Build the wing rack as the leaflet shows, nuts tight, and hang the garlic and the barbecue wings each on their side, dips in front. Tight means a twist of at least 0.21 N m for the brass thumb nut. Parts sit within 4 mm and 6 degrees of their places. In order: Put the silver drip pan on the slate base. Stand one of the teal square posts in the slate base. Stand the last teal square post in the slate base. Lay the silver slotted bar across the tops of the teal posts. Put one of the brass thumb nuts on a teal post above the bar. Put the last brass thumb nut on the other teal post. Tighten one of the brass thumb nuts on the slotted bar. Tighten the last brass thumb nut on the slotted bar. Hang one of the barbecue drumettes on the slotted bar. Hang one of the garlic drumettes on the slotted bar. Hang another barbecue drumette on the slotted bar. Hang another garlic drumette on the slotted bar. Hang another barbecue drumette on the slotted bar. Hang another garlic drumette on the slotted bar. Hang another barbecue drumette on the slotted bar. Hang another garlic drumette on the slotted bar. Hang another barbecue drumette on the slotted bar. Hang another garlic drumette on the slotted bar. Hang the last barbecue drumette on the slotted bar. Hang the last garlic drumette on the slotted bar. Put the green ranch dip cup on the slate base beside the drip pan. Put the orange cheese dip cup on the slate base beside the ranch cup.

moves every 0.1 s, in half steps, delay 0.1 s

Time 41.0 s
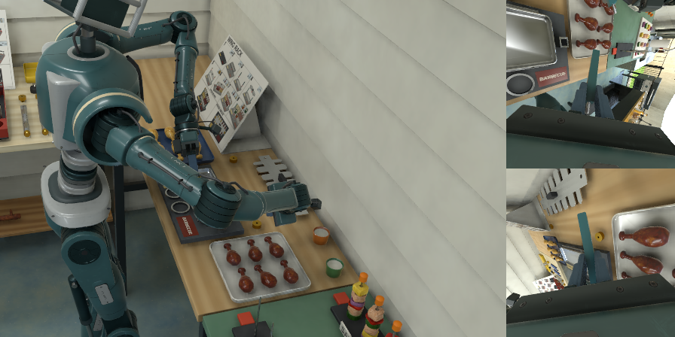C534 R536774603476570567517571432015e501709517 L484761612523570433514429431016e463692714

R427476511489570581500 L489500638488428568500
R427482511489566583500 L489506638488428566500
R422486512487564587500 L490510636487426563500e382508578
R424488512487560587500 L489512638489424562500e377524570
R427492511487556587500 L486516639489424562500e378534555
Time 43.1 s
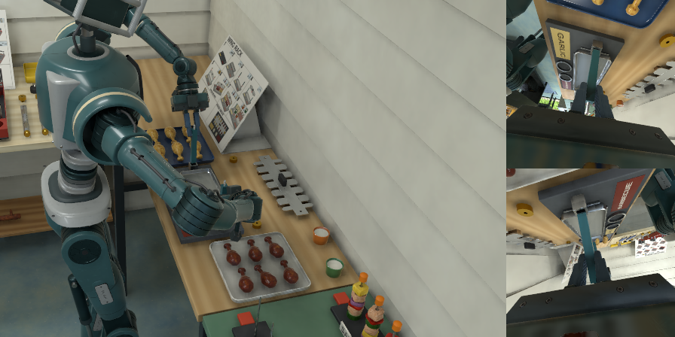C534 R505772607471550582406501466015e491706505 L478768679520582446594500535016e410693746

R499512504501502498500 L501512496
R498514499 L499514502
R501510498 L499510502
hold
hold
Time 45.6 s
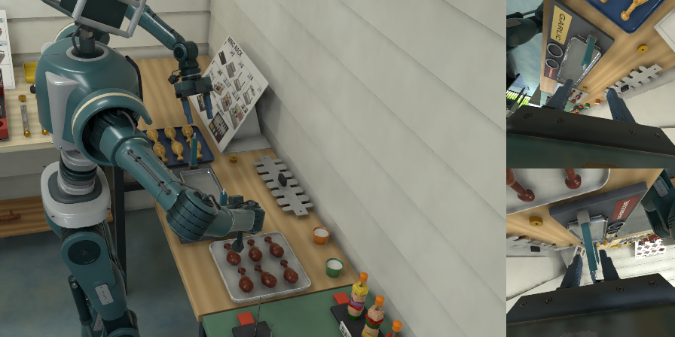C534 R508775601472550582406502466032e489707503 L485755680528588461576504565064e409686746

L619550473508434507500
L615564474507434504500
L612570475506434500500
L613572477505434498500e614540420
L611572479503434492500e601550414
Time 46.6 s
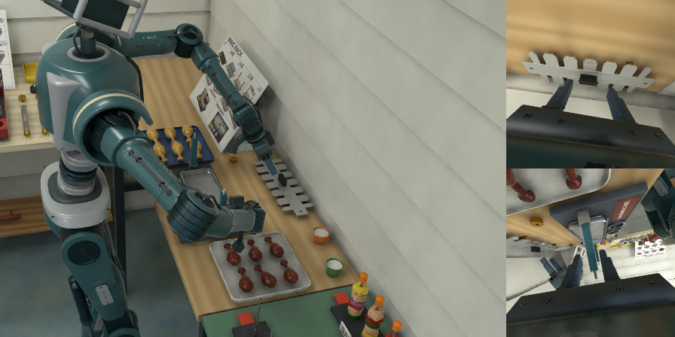C534 R508775601471550582406502466032e489707503 L543786668546588514472500596064e468699706

L513512498
L501504503
hold
hold
hold
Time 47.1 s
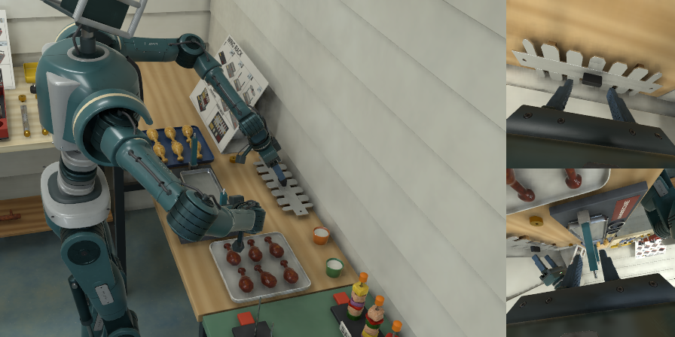C534 R508775601471550582406502466032e489707503 L547789668547587517465500594064e471704699

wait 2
L511520510
L522540516
L525548515
L522542510500500500475
L515526507
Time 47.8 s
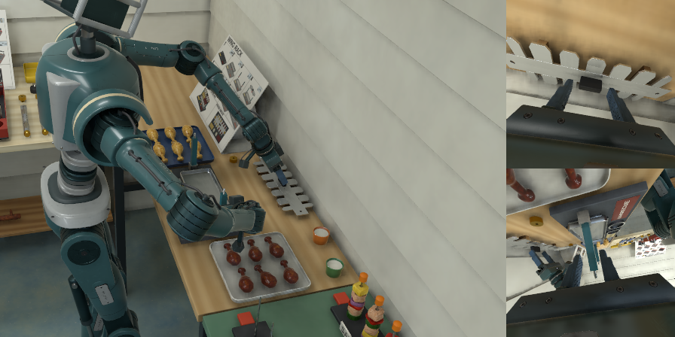C534 R508775601471550582406502466032e489707503 L550796670547587517465500594064e471710697

L506512502
L502502501
hold
hold
L498496499
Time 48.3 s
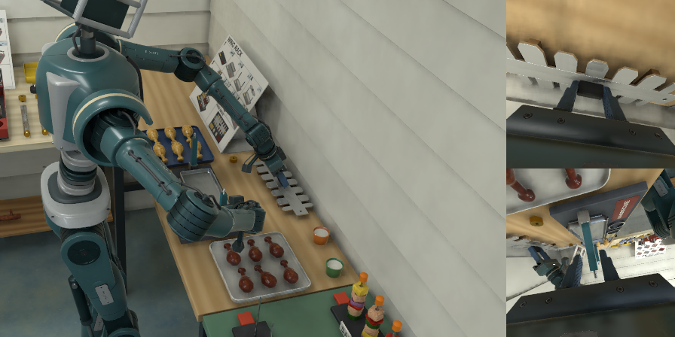C534 R508775601471550582406502466032e489707503 L552799671547587517465500594044e471713694

L487472495500500500494e502472513
L470444488e499446529
L447428476501500498500e492434542
L426428462e492434537
L414428454e488438534
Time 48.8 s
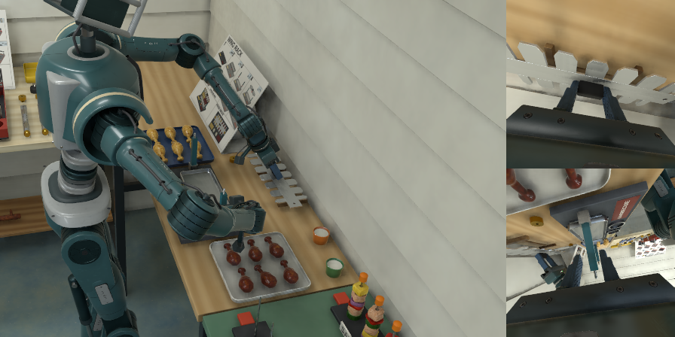C534 R508775601471550582406502466032e489706503 L544788667547586517465500594044e471704700

L410428453e490444522
L410430453e490448516
L410430453500502500500e490448511
L410432453e492452504
L412432453e495452496
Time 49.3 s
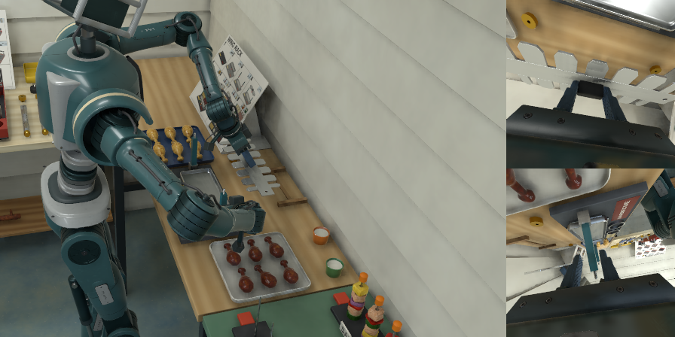C534 R508775601471549582406502466032e489707503 L520770655547586517466500594044e468690706

L421440458e498462493
L436452465e499468489
L464472481
L487490494
hold
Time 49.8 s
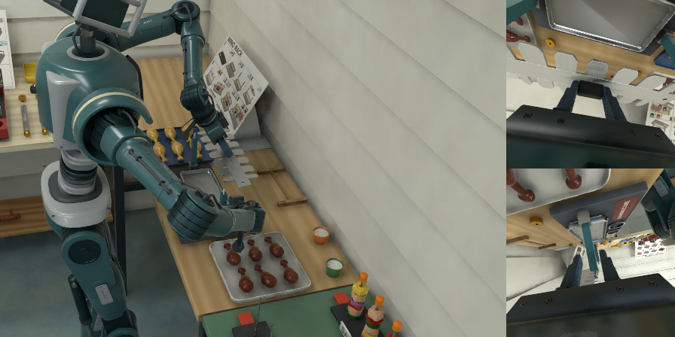C534 R508775601471549582406502466032e489706503 L505759647547587517465500594044e467680705

hold
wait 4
L498498499
L499498497
hold
hold
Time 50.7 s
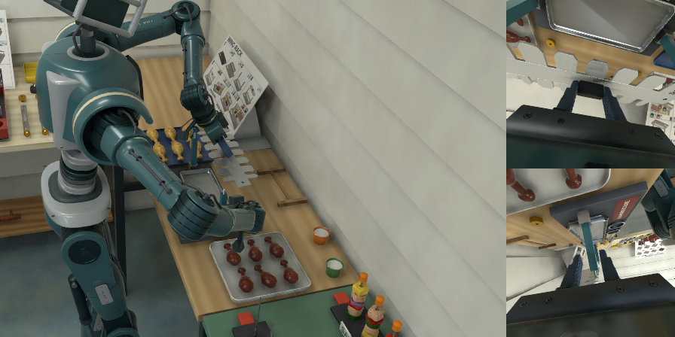C534 R508775601471550582406502466032e489706503 L505759647547587517465500594044e467680705

hold
L475500494
L449502487499500502500
L436504483
L442504484497500501500
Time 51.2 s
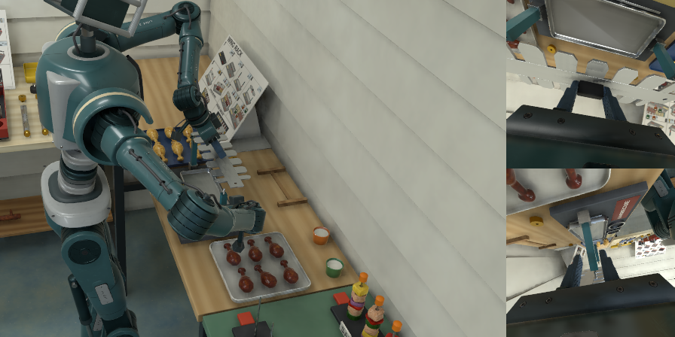C534 R508775601471550582406502466032e489706503 L500759645547587517465500594044e467681704

L463506492
L486508497e502498494
L500512500
L504512499
L502512501
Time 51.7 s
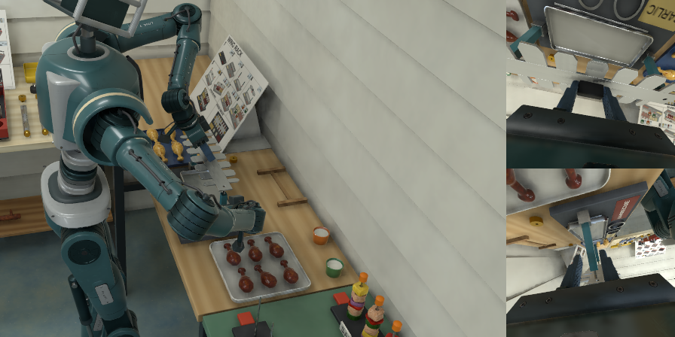C534 R508775601471550582406502466032e489707503 L492761643546587516465501594044e468682703

L500512500
hold
L500502500
hold
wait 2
R516498514493478466514 L500506500
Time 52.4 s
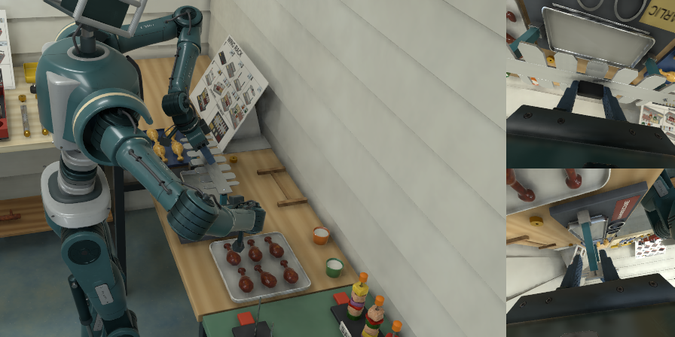C534 R508775601471550582406502466032e489707503 L492764643546587516465501594044e469683702

R533498528486456430500 L500514500
R543502536480440415500 L500514500
R543510534479434419500 L500508500500500500514
R544518532477428425500e560472571
R542526531475424430500e561470582 L498502499
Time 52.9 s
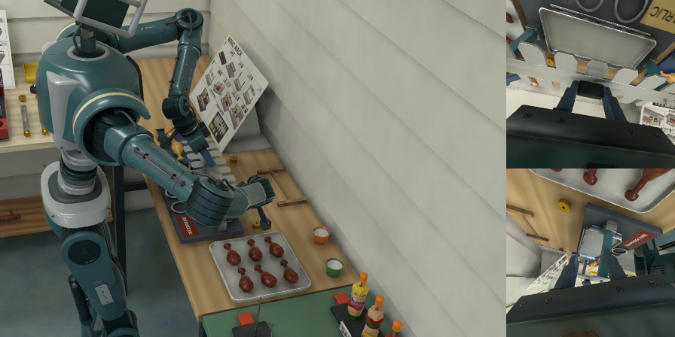C534 R516775608476573564439539432046e498703512 L492766643546587517465500594044e469685702

R543532529473418436500
R540538524471414444500 L496496499497502501505
R537540521467412453500 L491472497499502502500
R535542520465410459500 L491448497501506503495
R533542520465408467500e530494612 L533454513509524511500
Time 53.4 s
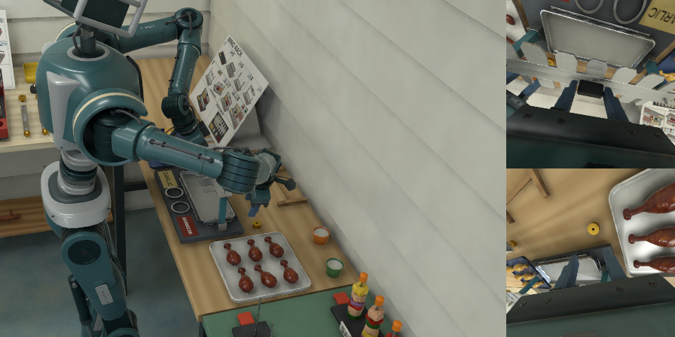C534 R526784615489596527526529408046e512698536 L491764643546588516466500594049e469684702

R528542516464414475500 L582478532516544522500
R520526511475446485500 L608496549518556529500e479484531
R508510503491480495500 L605508559516558529500e485496526
R501500498 L582524575514560526500
L555546593512562525500
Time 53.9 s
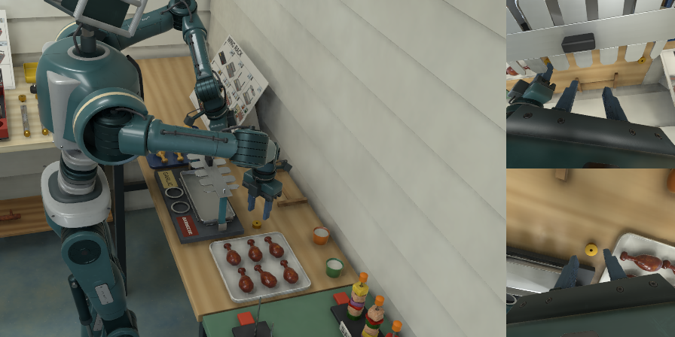C534 R532792618500600500577500436046e516698556 L510759652534593512504486599046e464678709

L528562605511564525500
L508570606509564522500
L492572603507564522500e471536543
L484574602505564523500
L480574601503564522500
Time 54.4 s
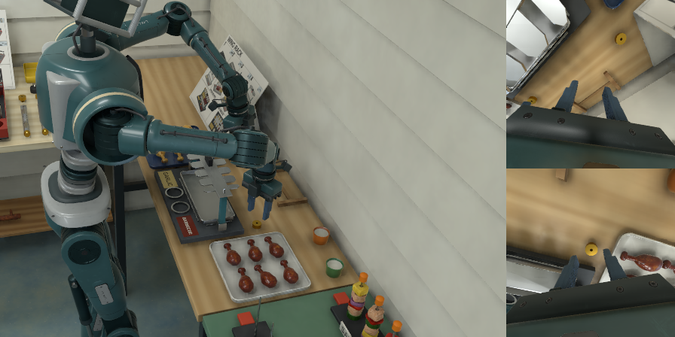C534 R532792618500600500576500436046e516698556 L517774678517598505560485579046e457688720

R500500500 L477574598500562519500
L479566588499556516500
L482554572497548514500
L490530541499528508500
hold
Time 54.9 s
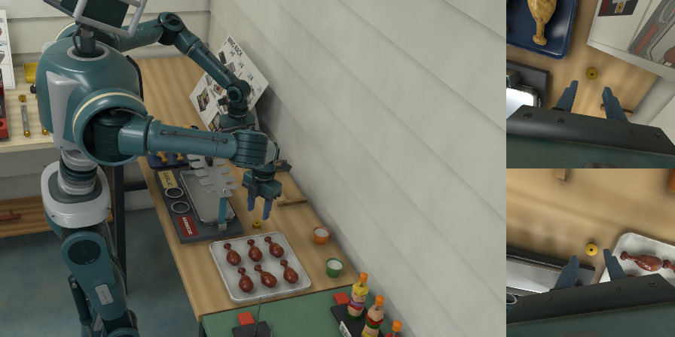C534 R532792618500600500576500436046e516698556 L512792702501600500592499538046e451700728

L500500500500502500500
hold
hold
R498522499 L501520498e509506492
R499544497 L499542496502500501500e513518486
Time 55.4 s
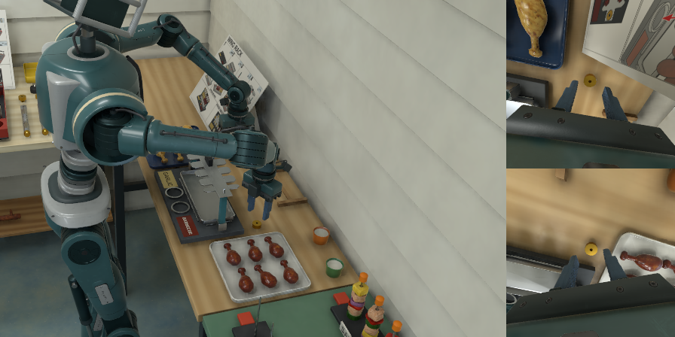C534 R532792618500600500576500435046e516698556 L511793704500600499594500534046e451701728

R499554496 L499554496e514526484
R499548497500500500475 L501548496500500500475
R497532497 L499532497
R500512500 L501512498
hold
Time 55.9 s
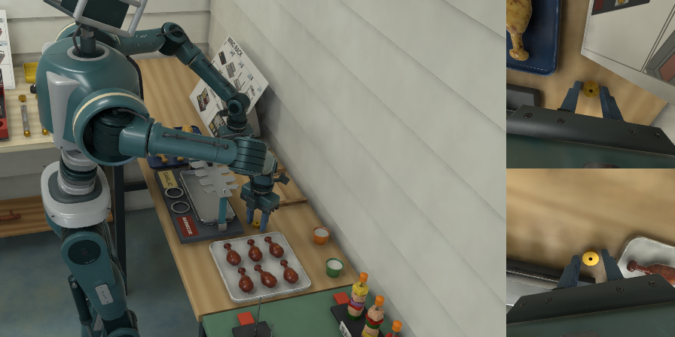C534 R532803618499600500576500435036e516704559 L511804703499600500594501534032e453707724

R500502500
hold
R500496500500498500500 L500496500500498500500
R502468501500494500500 L496468499500492500500
R504434501500482500500 L493436496500482500500
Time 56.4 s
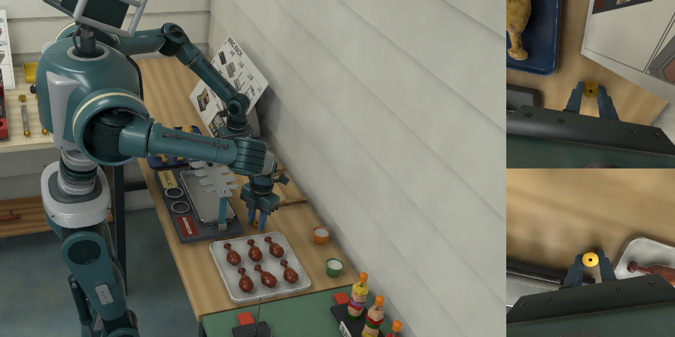C534 R532803618500600500577500436027e516705559 L511804703499600500594500535027e453707724

R505414504500448500500 L485424489501446498500
R507412504500412500500 L472430482500410500500e480448521
R509414503501394503500e501470492 L467434480499394502500e479448518
R511414504501390503500e496460482 L467434480499390502500e477452518
R509416503502390501500e494460485 L465436478500388500500e475456517
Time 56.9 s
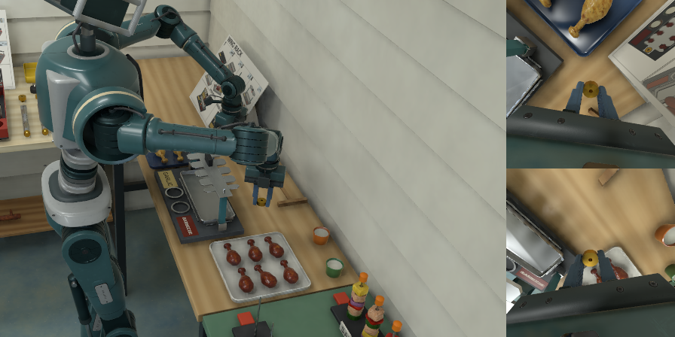C534 R534781618500600500600500497027e516694554 L505785699500600500552500585027e448695730

R509412503502390501500e494460487 L465436478500388500500e477456513
R505412504501390503500e494466487 L462440476498388499500e475460512
R504414501500390500500e494468487 L458444473497388501500e476458509
R496416499500390500500e493470485 L455446472497388501500
R487418495502390501500e491470482 L451450471500388500500
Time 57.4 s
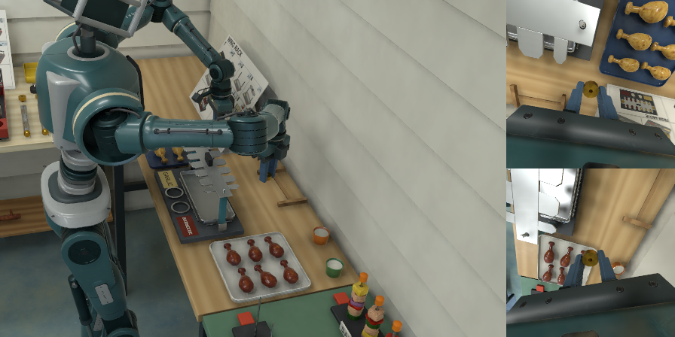C534 R535758619500600500557500582027e515684550 L495769693500600500455500589027e442683733

R468428489501390503500e489474475 L448456467500388500500
R449444483499390502500e488480466 L446460465500388500500
R431472479500390500500e489490465 L446466465500392500500
R424498476502390501500e491502465 L450472468500402500500
R423526478501390503500e495516471 L467484480497438501500
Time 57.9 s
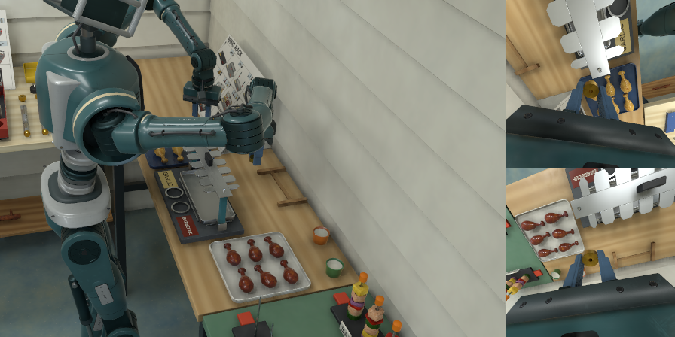C534 R523744615501600500461500592027e512678542 L481759684500600501401500511027e436674734

R428542482499392502500e500522481 L488494492497476501500
R439552488499396502500e503524491
R450554491501406503500e504526499
R470536496501442503500
R488512498500478500500
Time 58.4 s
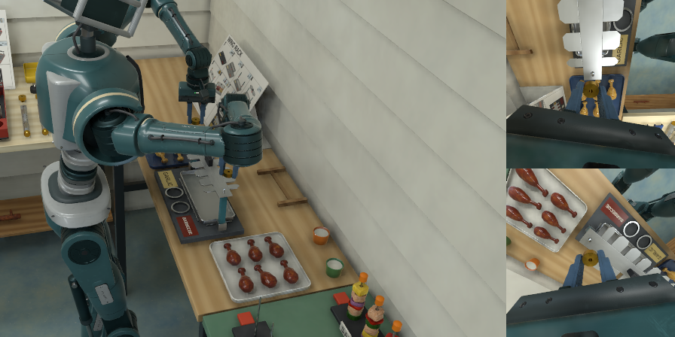C534 R507756611499600500403500525027e512683538 L478757682500600500400500492027e434672735

hold
hold
hold
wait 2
R498516487 L498516487500498500500
R496530473501500498500 L498530474
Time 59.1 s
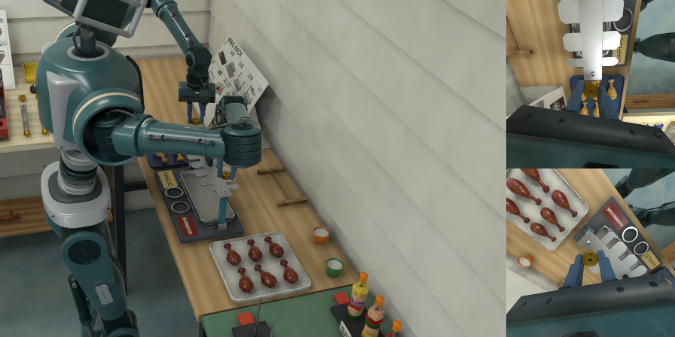C534 R506756611500600500402500521026e512684538 L478757682500600500400500492027e434672735

R497528478 L499528478
R501516492 L501516492
R500508500 L499510502
R499508502 L501508504
R501508503 L501508503
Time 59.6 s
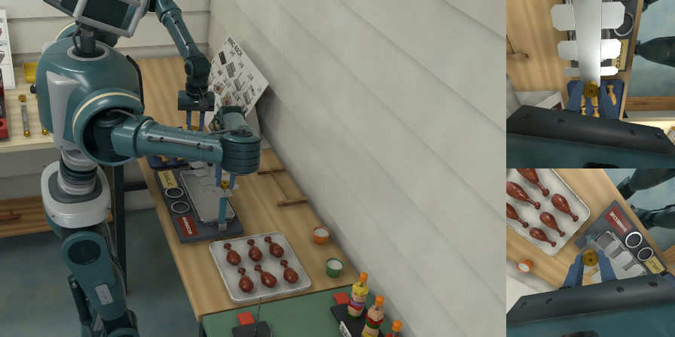C534 R506761607501600500402501521026e511687535 L478763679500600500400500491027e439674733

R501510503 L499510502
R501514503 L499514502
R500516500 L500516500
R498510499 L501512498
R498504499
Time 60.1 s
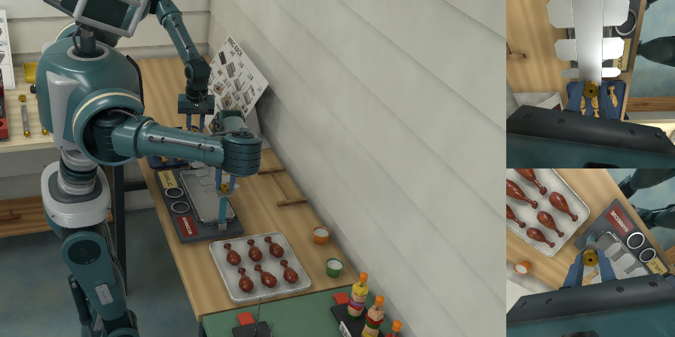C534 R506765608501600500402501521027e512689536 L478766679500600500400500491027e439676733

hold
hold
R502500501500548500500 L500502500500548500500
R503500499500596500500 L500502500502594501500
R503500499500618500500e499500497 L500502500502616501500e503502499
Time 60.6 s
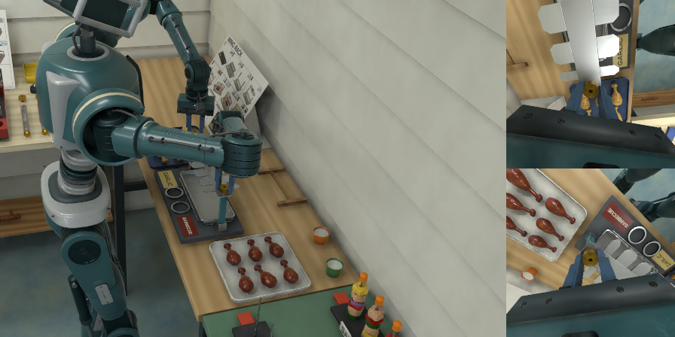C534 R506765608501600500406501533026e512689536 L478766679500600500400500503027e440677733

R502500501500618500500 L500502500500618500500
R500500500500618500500 L500502500499618502500e503502497
R500500500500618500500 L500502500501618503500
R500500500500618500500 L500502500502618501500e503500499
R500500500500618500500 L500502500502618501500
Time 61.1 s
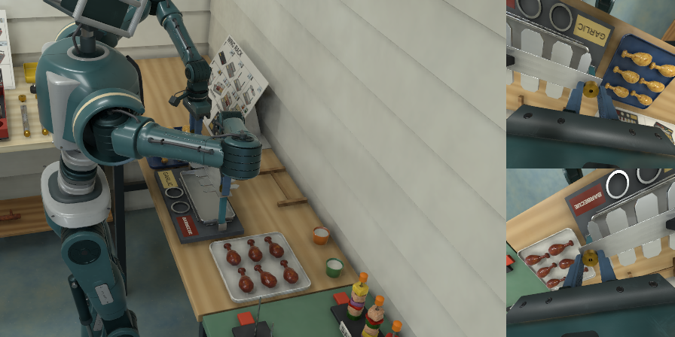C534 R506765608501600500495500600026e512690535 L479766679500600500463500593027e440677733

R500500500500618500500e500500500 L500502500502616501500e503500499
R500500500500618500500 L499502502502616501500
R500500500500618500500 L499502502502616501500e500498500
R500500500500618500500 L499502502502616501500
R500500500501618498500 L500502500502618501500
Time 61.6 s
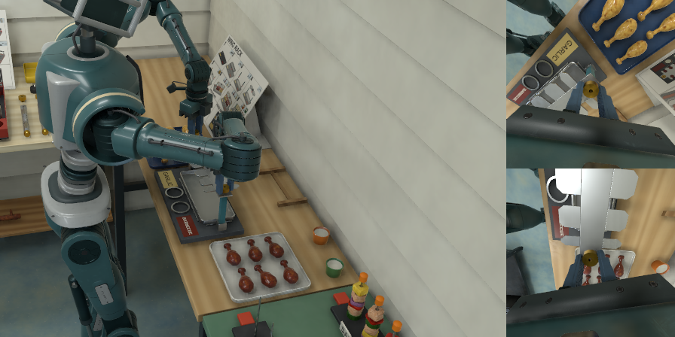C534 R506765607500600500585500552026e512691535 L478766678500600500563500578027e440678733

R500500500500620500500e500500500 L500502500502618501500e503500499
R500500500500620500500 L499502502502616501500
R500500500498618499500 L499502502500616500500e497498501
R499500502498618499500 L499502502500616500500
R501500503498618499500 L499502502502618501500
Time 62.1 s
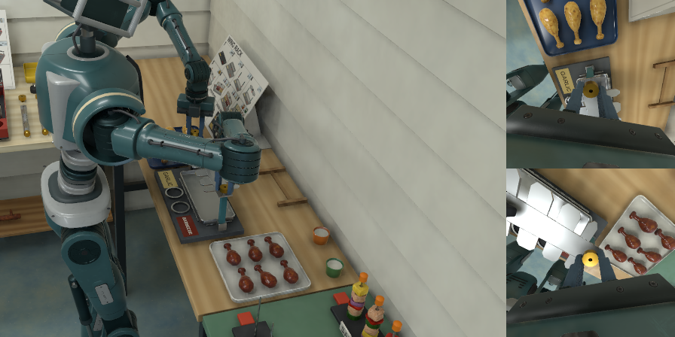C534 R506765607501600501586500449026e511692534 L478766678500600500598500482026e440678733

R502500501498618499500e501500503 L499502502502618501500e503500497
R500500500500618500500 L499502502502616501500
R500500500501618498500 L499502502500616500500
R499500502498618499500 L499502502501616503500e499500502
R501500503498620499500 L499502502501616503500
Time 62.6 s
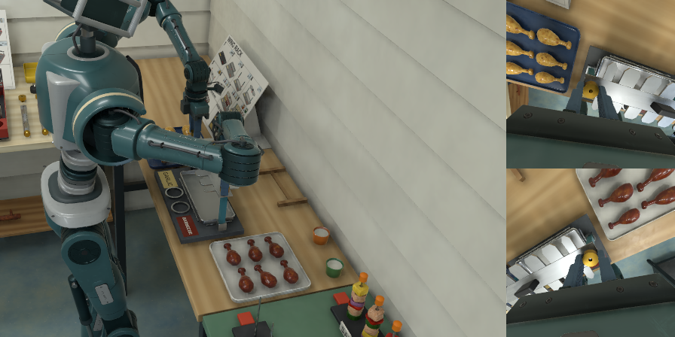C534 R505765607501600501496501400026e511693534 L478766678500600500532500405026e439679734

R501500503500620500500e499500502 L499502502502616501500e500496500
R500500500500618500500 L499502502500618500500
R500500500500610500500 L501502503500610500500
R500500500500570500500 L501502503500570500500
R500500500500528500500
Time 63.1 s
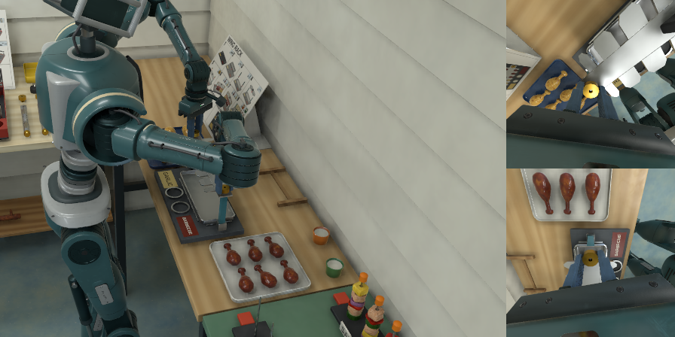C534 R506765608501600500413501451026e512695534 L478766679500600500437500422026e439679734

L500502500
L500502500502500501500
hold
hold
R500502500500452500515 L500502500500450500515e500494500
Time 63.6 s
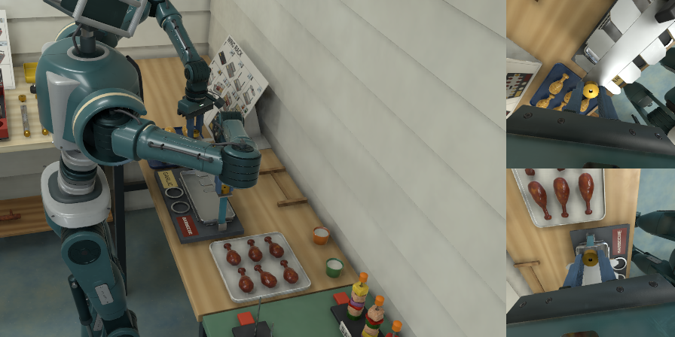C534 R506765608501600500410501456026e511695534 L478766679500600501433500426026e439679734

R500502500500402500510 L500502500501402498510
R500500500500382500500e501490503 L503502499501380498500e503496499
R500500500500380500500 L501500498498380499500
R500500500500380500500 L500500500498380499500e501498498
R500502500500380500500 L500500500500380500500
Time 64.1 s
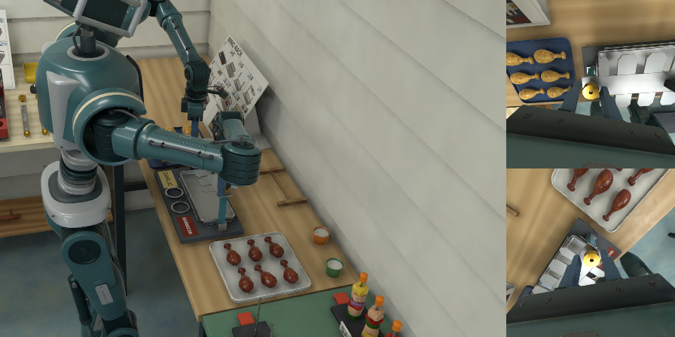C534 R506765608501600500477500403036e512694535 L478767679500600500516500401036e440679734

R502500501502380501500e499494502 L502500501501380498500
R503500499502380501500 L502500501501380498500e500498500
R502500501500380500500 L500500500500380500500
R500500500500380500500 L500500500500380500500e503498499
R500502500500380500500 L500502500498380499500
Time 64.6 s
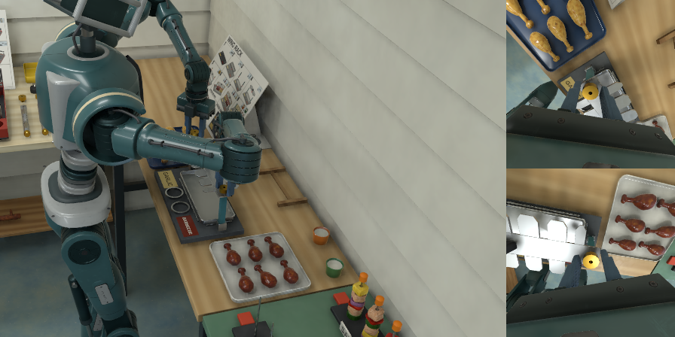C534 R506766608501600500576499435036e512692535 L478767679500600501595500468036e440678733

R500500500500380500500 L500500500498380499500e501496496
R498500499500380500500e500494500 L500500500500380500500
R500500500500380500500 L500500500500380500500
R500500500499380502500 L500500500500380500500
R500500500499380502500e499492502 L500500500500380500500e499498502
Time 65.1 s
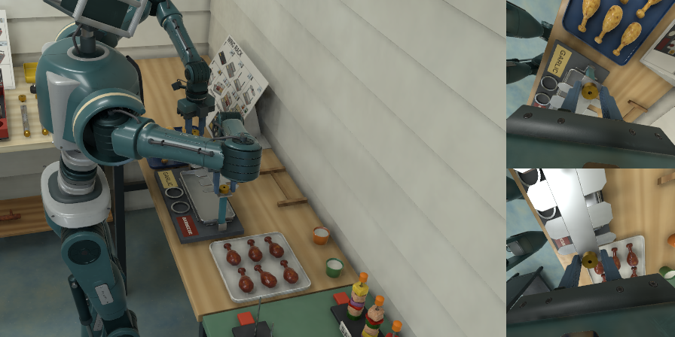C534 R506766608501600500593499538036e512691535 L478767679500600500571500570036e440678733

R500500500502380501500 L500500500501380498500
R500500500502380501500 L500500500501380498500
R500500500500380500500e499494502 L500500500498380499500e501498498
R500500500500380500500 L500500500498380499500
R500500500500380500500 L500500500501380498500
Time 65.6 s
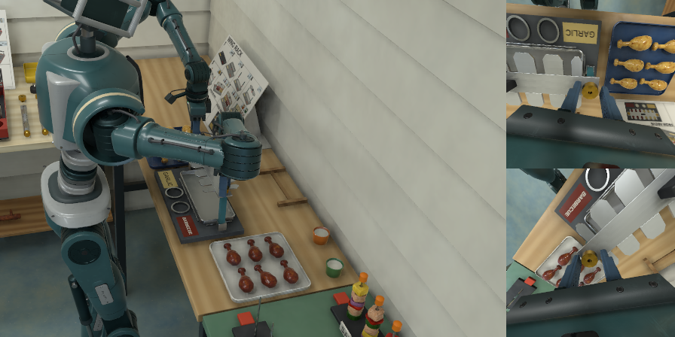C534 R506766608501600500509500600036e512690535 L478767679500600500471500596036e440678733

R500500500499382502500 L500500500500380500500e500500500
R500500500500382500500e500492500 L500500500498380499500
R500500500500380500500 L500500500499380497500
R500500500500380500500 L498500499501380498500e503498497
R500500500500396500485 L500500500500396500486
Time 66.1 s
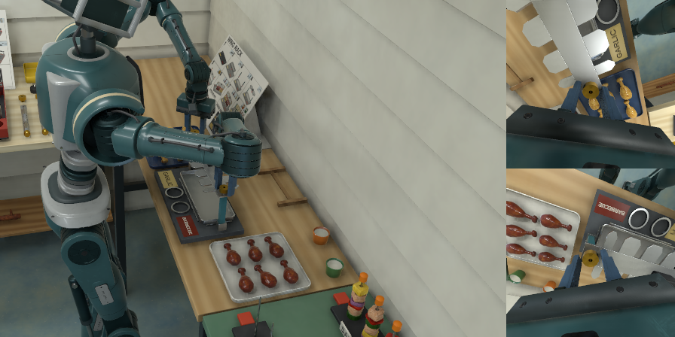C534 R506766608501600500416501554036e512689536 L478767679500600500402500518036e440678733

R500500500500476500500 L503500499500478500500
R500500500500564500500 L500502500500566500500e500500500
R500500500500612500500 L500500500500612500500
R500500500500620500500e500500500 L500500500499620502500
R500500500500620500500 L500500500501620503500
